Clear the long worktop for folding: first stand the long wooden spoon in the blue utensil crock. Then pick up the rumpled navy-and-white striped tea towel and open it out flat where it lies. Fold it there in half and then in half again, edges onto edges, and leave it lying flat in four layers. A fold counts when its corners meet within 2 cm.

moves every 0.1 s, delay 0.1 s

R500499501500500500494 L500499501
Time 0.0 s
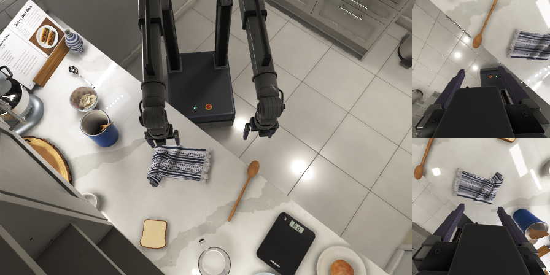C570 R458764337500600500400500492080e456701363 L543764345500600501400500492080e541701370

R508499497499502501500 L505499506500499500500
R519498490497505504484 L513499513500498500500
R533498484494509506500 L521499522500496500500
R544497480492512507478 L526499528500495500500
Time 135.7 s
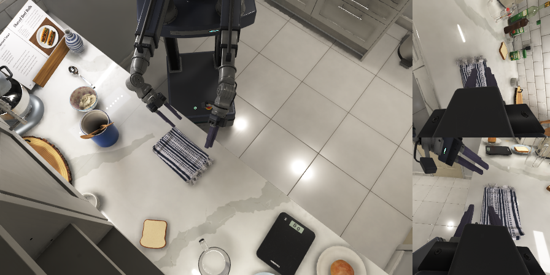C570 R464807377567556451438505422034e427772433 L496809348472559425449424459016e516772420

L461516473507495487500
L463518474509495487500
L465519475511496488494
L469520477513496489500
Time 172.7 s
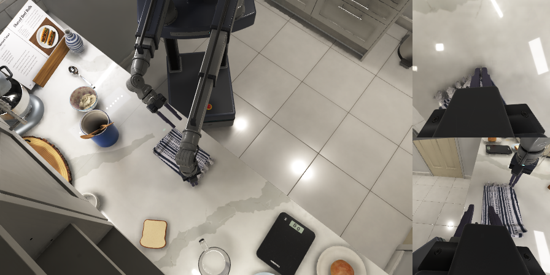C570 R464809377567556451438505422034e427775433 L483835315511597480410501457004e482775352

L502494499491500496506
L505490499487498497500
L508486499484496498504
L512484499483495501500
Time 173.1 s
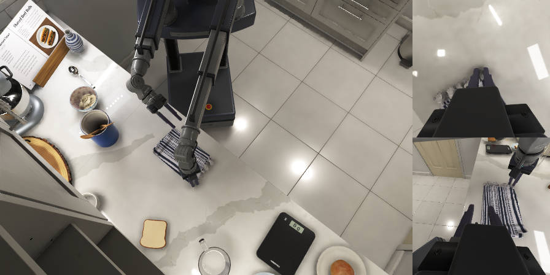C570 R464810377567556451438505422034e427775433 L484834314514594470410500456010e481775358

L515484500483494504504
L519484502484494507500
L520484504485494509505
L521485506487495511500
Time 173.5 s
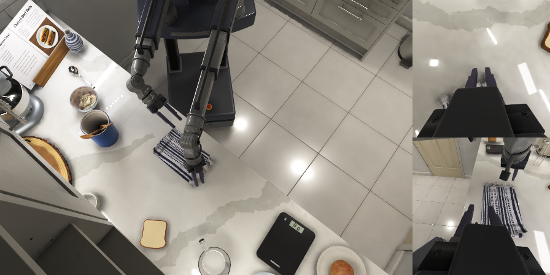C570 R464810377567556451438505422034e427775433 L490828314514585449415484451018e487775370

L523485507488495513504
L524485508489495514500
L525485508490495515505
L524486509492496515500
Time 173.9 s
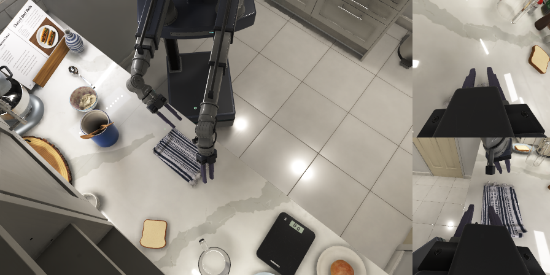C570 R464810377567556451438505422034e427775433 L499822317504576435424460449027e501775382

L524487509493497516500
L520489508495498513500
L514492505497499510500
L507495502
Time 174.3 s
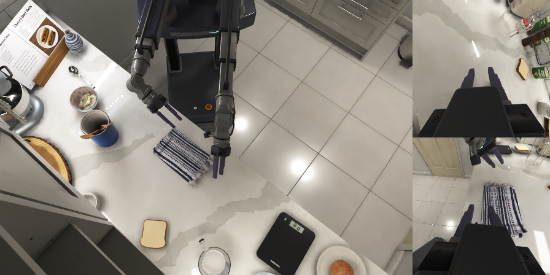C570 R464810377567556451438505422034e427775433 L509817320491568427437440451032e516775391

L503497501499500502505
hold
hold
hold
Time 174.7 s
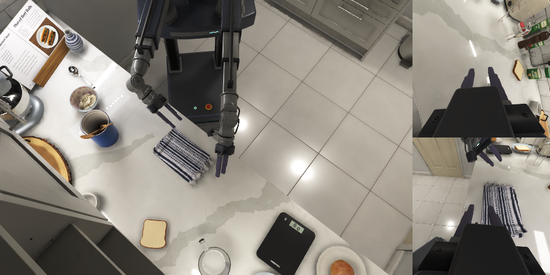C570 R464810377567556451438505422034e427775433 L511816321488566426441436452035e519775392

L500499501500500500497
hold
hold
L500499500
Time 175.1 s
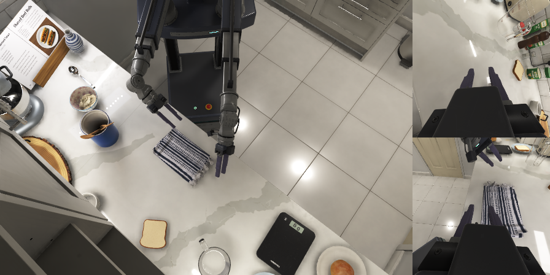C570 R464810377567556451438505422034e427775433 L511816321488566426441436452034e519775392

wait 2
L492503498502498496496
L483508496505497492490
L476512493508496489500
L473513492510495487496
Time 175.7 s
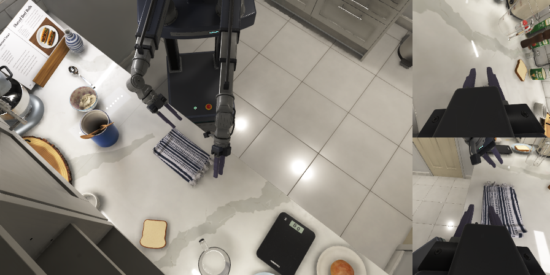C570 R464810377567556451438505422034e427775433 L507818320493569428438441448024e513775390

L472513493511494487500
L473513495512494487500
L476513496514495488500
L478512497515496490500
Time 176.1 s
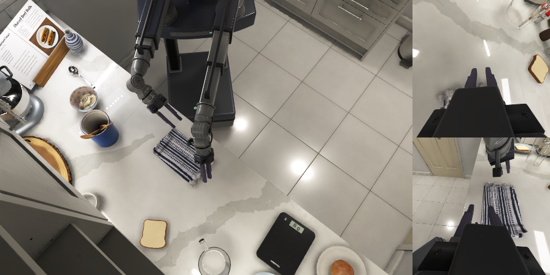C570 R464810377567556451438505422034e427775433 L496824317513579440433462436020e493775379

L480511498515496491500
L481510500516496492503
L483510500517496495500
L486510501517497498500
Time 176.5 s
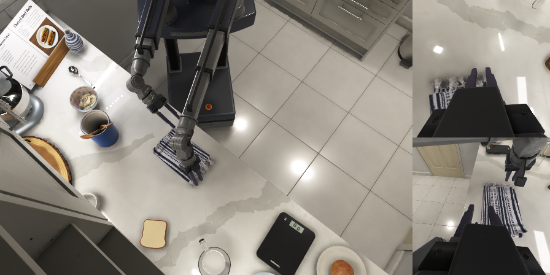C570 R464810377567556451438505422034e427775433 L487829316528587460434487426020e477775365

L492509501515498503500
L497508501511499507495
L500506501508500508500
L501504501506500507500
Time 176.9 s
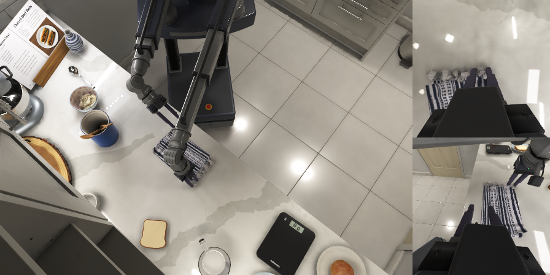C570 R464810377567556451438505422034e427775433 L482834316526594480436501423023e473775353

L500502501504500505505
L500501500503500504504
L500500500502500502515
hold
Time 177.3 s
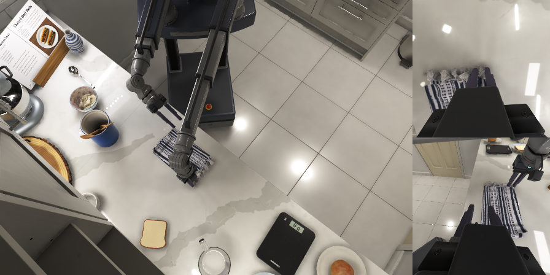C570 R464809377567556451438505422034e427774433 L482835316519597486436502423017e477774349

hold
hold
hold
L500500500500500501490
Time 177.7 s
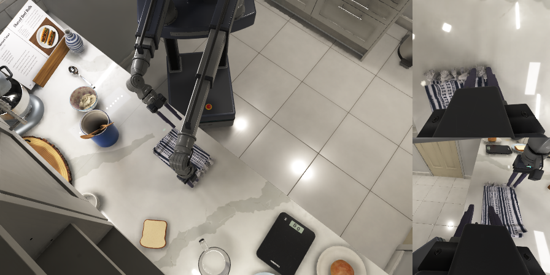C570 R464809377567556451438505422034e427775433 L482835316519597487436502423028e477775348

hold
hold
hold
hold
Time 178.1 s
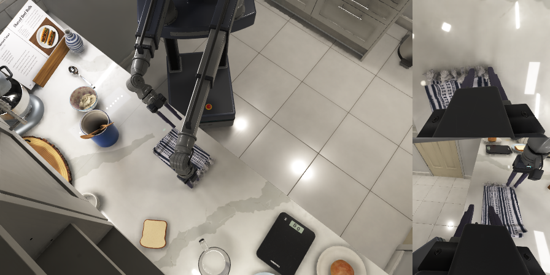C570 R464809377567556451438505422034e427775433 L482835316518598487436502423023e477775348

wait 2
L501500499500500500511
L501500499500500500506
L502500500
hold
L502500500
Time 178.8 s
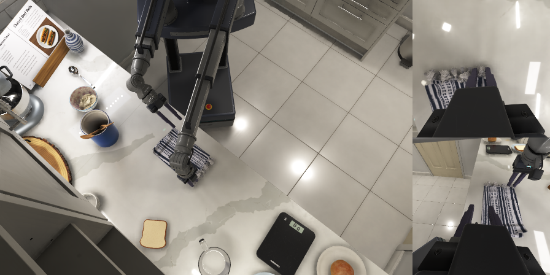C570 R464809377567556451438505422034e427775433 L482836316518598488436502423020e477775348

L502500500500500499490
L502500501
L502500501
hold
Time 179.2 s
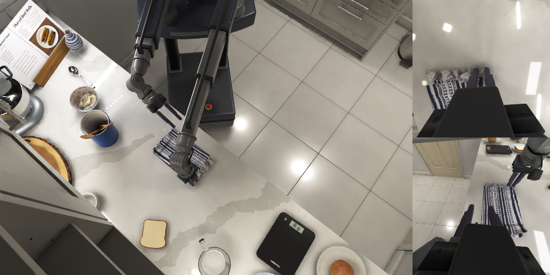C570 R464809377567556451438505422034e427775433 L483835317519597488436503423014e477775349

hold
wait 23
L502500500500499500496
L502500500500499500493
L502500501501500500500
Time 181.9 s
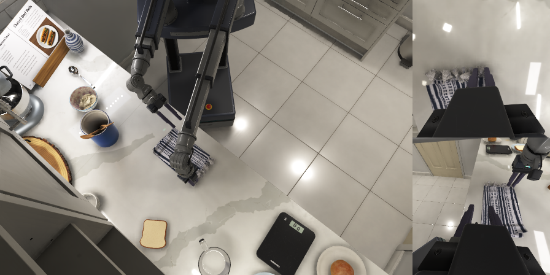C570 R464809377567556451438505422034e427775433 L483835317519597488436502423014e478775349

hold
hold
hold
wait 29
L501497499497500496500
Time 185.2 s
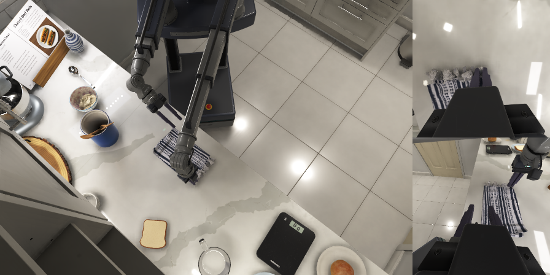C570 R464809377567556451438505422034e427775433 L483835317519597488436503423005e478775349

L502494499494500492505
L504490497489500491500
L507487497486501493511
L510486497483502496500
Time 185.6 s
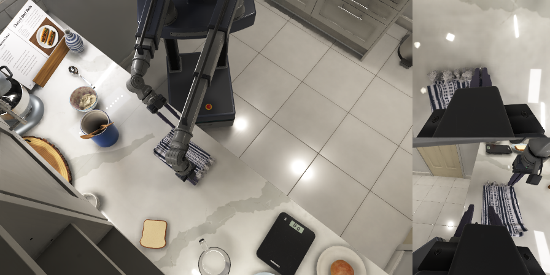C570 R464810377567556451438505422034e427775433 L484833316529593478436501423004e474775353

L514485497482503500516
L516485500482503503500
L518485503483504506506
L520485505484505508500
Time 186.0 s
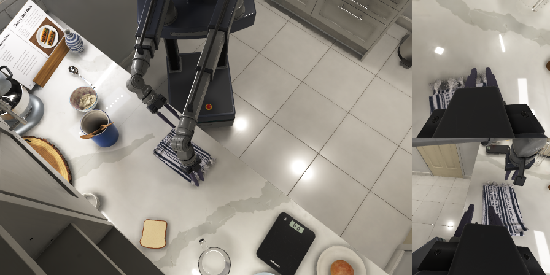C570 R464810377567556451438505422034e427775433 L491827316525584451433478429027e482775371

L523485506485505510505
L526485507486505511500
L527485508488505513506
L527485509489506514500
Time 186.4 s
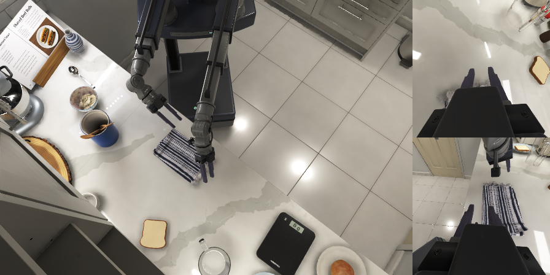C570 R464810377567556451438505422034e427775433 L500822318510576435433457439036e496775382

L527486509491506514500
L523488508494505512500
L516491506496503509500
L508494503498502505500
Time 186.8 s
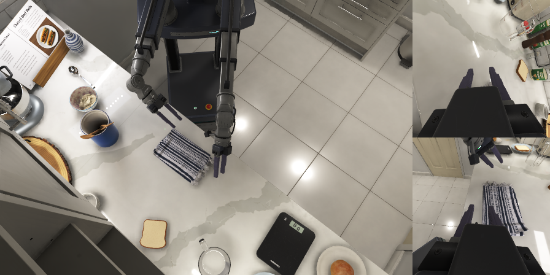C570 R464810377567556451438505422034e427775433 L510817321491568427439438450038e516775392

L503497501499501502505
hold
hold
hold
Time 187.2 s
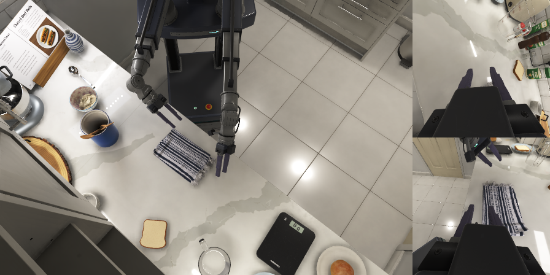C570 R464810377567556451438505422034e427775433 L512816322488567426441436452043e520775393

L500499501500500500497
hold
hold
hold
R500498500
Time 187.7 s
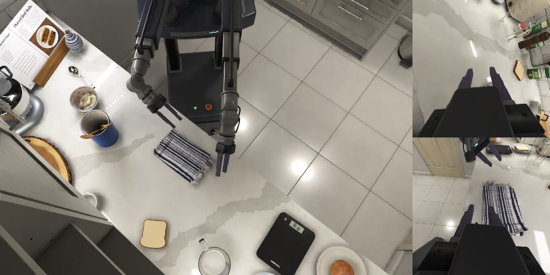C570 R464810377567556451438505422034e427775433 L512816322488567426441436451040e520775393

R500494500e501495501 L500495500e499495499
R500487501e501488501 L500487500e499488500
R500479501e500481501 L500479501e500481501
R500473501e500478502 L501473501e500478502
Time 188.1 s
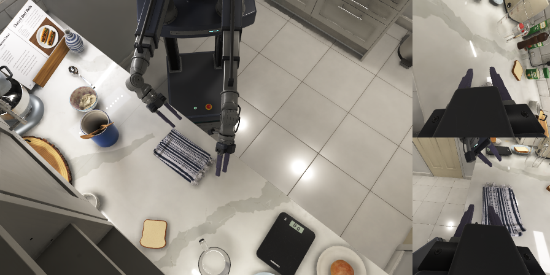C570 R464806377567556451438505422034e427772433 L511813322488567426441436451040e520772393

R500470500e499477502 L501470501e500477503
R501471500e500477502 L500471500e500477502
R501473500e500478502 L500473500e500478501
R500474501e500478502 L500474500e500478500
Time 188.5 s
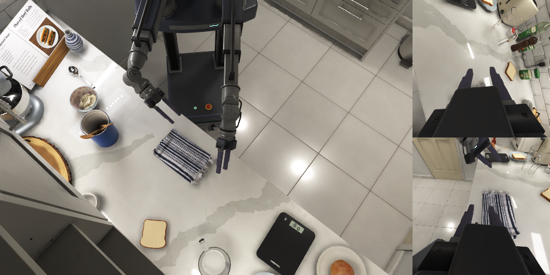C570 R464795377568554450438505422034e427762433 L511802322488565425441435453040e520762394

R500476501e501478501 L500476501e500478499
R500482501e502480500 L500482501e499480497
R501490500e502489500 Le499489498
Re501497500
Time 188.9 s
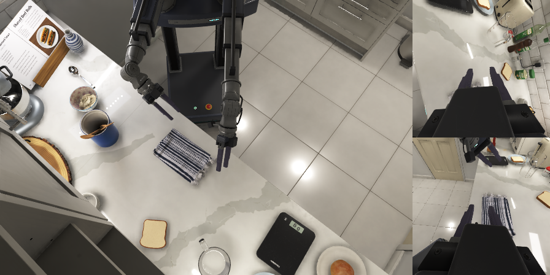C570 R464787377567556451438505422034e427752433 L511794322488567426441436451040e520752393

R500500500
hold
hold
hold
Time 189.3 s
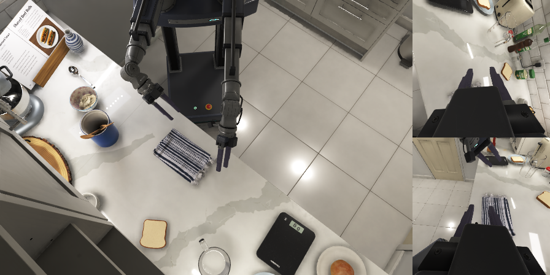C570 R464787377567555451438505422034e427752433 L511794322488567426441436451040e520752393

hold
hold
hold
hold
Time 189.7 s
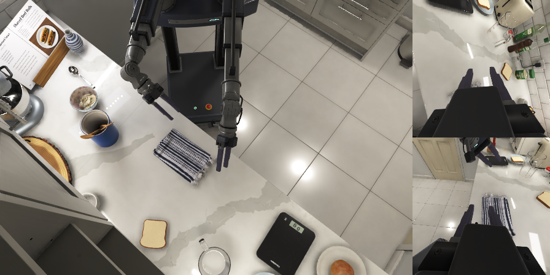C570 R464787377567555451438505422034e427752433 L511794322488567426441436451040e520752393

hold
hold
hold
hold
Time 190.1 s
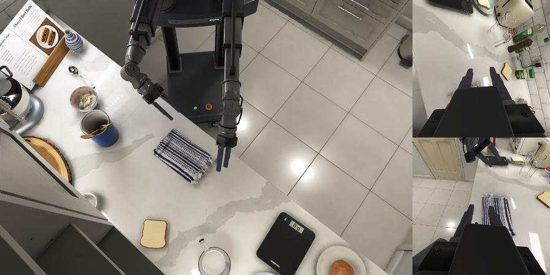C570 R464787377567555451438505422034e427752433 L511794322488567426441436451040e520752393

done
